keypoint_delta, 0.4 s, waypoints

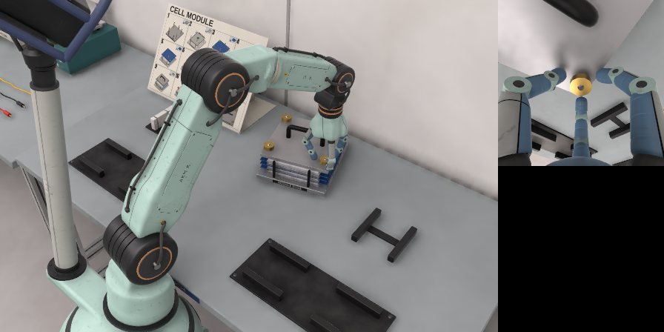R 182 896 1039, 0 100 0, 91 0 -42, 44, tips 0 -30 147, 26 15 146, -26 16 146. Base. Camera 991, -2 66 75, 100 2 0

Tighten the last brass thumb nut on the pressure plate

R483454527502502492511499520t500500500i499500500m499500501 B500500500
